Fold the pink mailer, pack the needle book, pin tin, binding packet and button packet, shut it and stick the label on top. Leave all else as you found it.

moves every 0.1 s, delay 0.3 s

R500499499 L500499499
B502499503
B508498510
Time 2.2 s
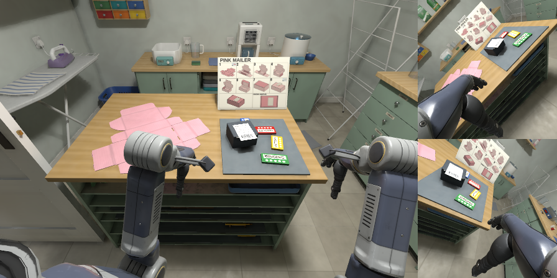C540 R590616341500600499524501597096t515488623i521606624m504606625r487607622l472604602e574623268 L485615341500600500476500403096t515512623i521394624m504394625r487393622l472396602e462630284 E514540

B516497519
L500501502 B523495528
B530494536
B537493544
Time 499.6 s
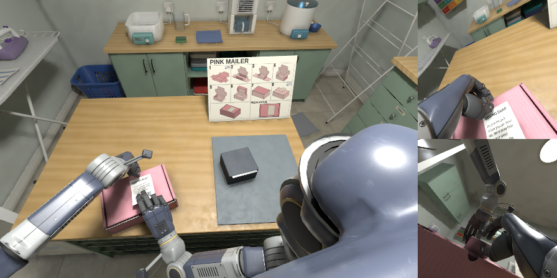C552 R448657309446525581490403524016t515531624i523563625m507562625r490540566l479539559e547633264 L436660336514599500542494409004t515462624i522444626m504444625r488444622l472441609e398602244 E468552

L508499491
Rt499499500 L506501492
L505502492
L504503494
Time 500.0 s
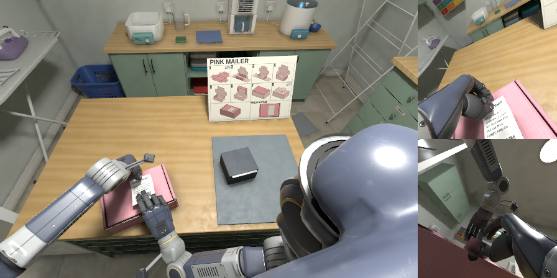C552 R448657309446525581490403524017t515531624i523563625m507562625r490540566l479539559e546633264 L439660332514599500541494409004t515462624i522444626m504444625r488444622l472441609e398604242 E468552

L504503496
L503502497
hold
hold
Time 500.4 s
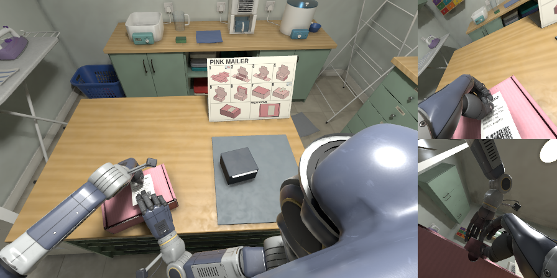C552 R448657309446525581490403524017t515530624i523563625m507562625r490540566l479539559e546633264 L441661330514599500541494409004t515462624i522444626m504444625r488444622l472441609e398605241 E468552

hold
L501501500
L501504500
L502506499
L502507498
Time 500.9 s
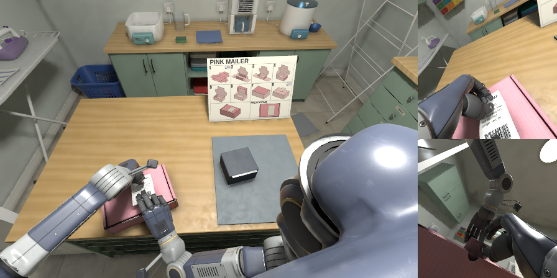C552 R448657309446525581490403524017t515530624i523563625m507562625r490540566l479539559e546633264 L441662329514599500541494409003t515462624i522444626m504444625r488444622l472441609e398605240 E468552

L502507498i499500500
Lm500498502
Rt501500500 Li499499500r499499500
Li500499500m500497503
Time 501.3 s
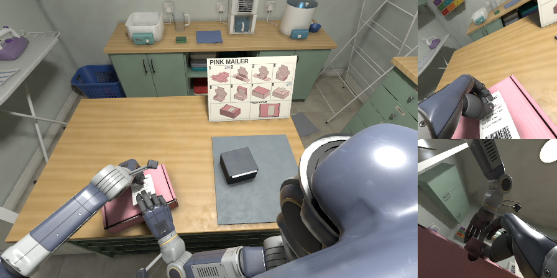C552 R448657310446525581490403524018t514530624i523563625m507562625r490540566l479539559e546634264 L441662330513599501541495409002t515462624i521445625m504446624r488444621l472441609e398606241 E468552

Lm500496503
Lm500495503
Li500498500r500499501
Li500498501m500494504
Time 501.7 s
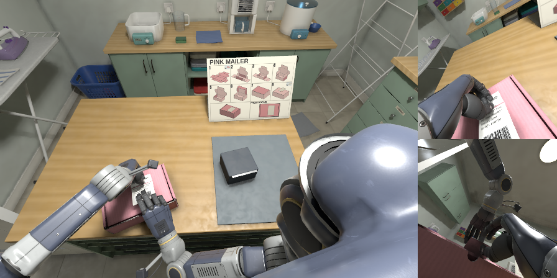C552 R448657310446525581490403524018t515530624i523563625m507562625r490540566l479539559e546633264 L441662330513599501541495409001t515462624i521445625m504447624r487444621l472441609e398606241 E468552

Lm500493504r500499501
Lr500498501
Lm500492504
hold
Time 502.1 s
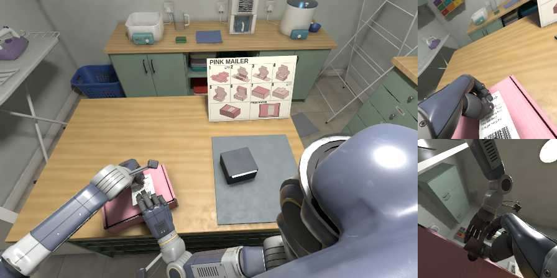C552 R448657310446525581490403524018t515530624i523563625m507562625r490540566l479539559e546634264 L440662330513599501541495409002t515462624i521445625m504446624r487444622l472441609e398606241 E468552

Li501498500
R501500498 Lm499491504
R501500497 Lm499491505
R501500496
R502499496t501502500 Li500499501m499490505
R502499495 Lm499489506
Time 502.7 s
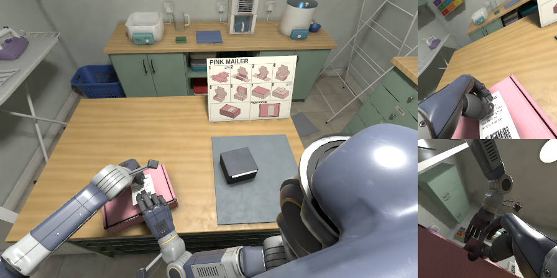C552 R448657310446525581490403524019t515529625i523563625m507562625r490540566l479539559e546634264 L441662330513599501541495409002t515462624i521444625m504446624r487444622l472441609e398606241 E468552

R503499494t501504500
R503499494t501504499
R503499493t501505499 L501506497m499488506
R503498492t500505498 Lm499487506
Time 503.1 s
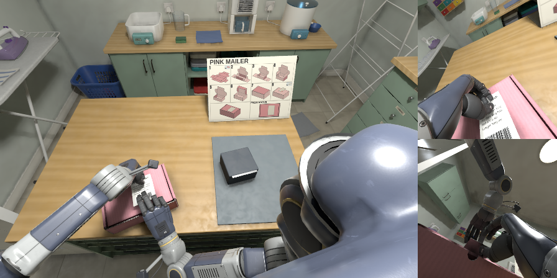C552 R449657308447525581490403524020t515527625i523563625m507562625r490540566l479539559e547633263 L441662330513599501541495409002t515462624i521444626m504446624r487443622l472441609e398606241 E468552

R503498492t501505498 L501506498i499499500
R503499494t500503499 Lm500486506r501500500
R502500497t500499500
R502500497 Li500501500m500486506r500501500
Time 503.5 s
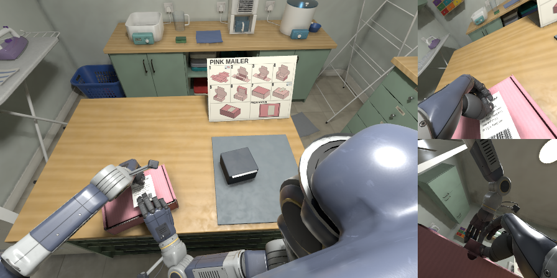C552 R449657306446525581490403524016t515531624i523563625m507562625r490540566l479539559e548633261 L441662330513599500541495409002t515462624i521444626m504446625r487443622l472441609e398606241 E468552

R502500496
R503500496 Lm499485506
R503500496 Lm499484506
Li501500500
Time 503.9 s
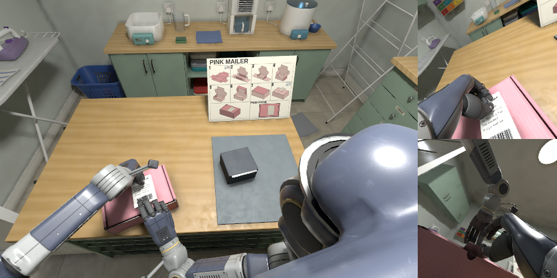C552 R450657305446525581490403524016t515531624i523563625m507562625r490540566l479539559e548633260 L441662330513599500541495409002t515462624i520444626m504446625r488443622l472441609e398606241 E468552

Lm499484506r500500499
Lm499484506
Lm499483506
Li499500500
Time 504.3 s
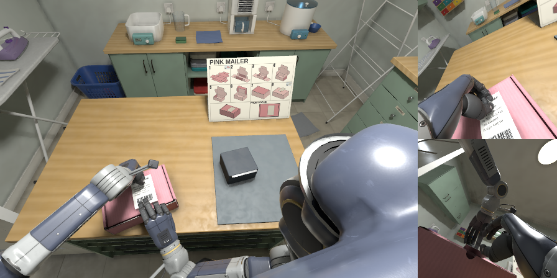C552 R451657303446525581490403524016t515531624i523563625m507562625r490540566l479539559e548633259 L441662330513599500541495409002t515462624i521444626m504446625r487444622l472441609e398606241 E468552

hold
R500501501 Lm499482506
Lr500500501
hold
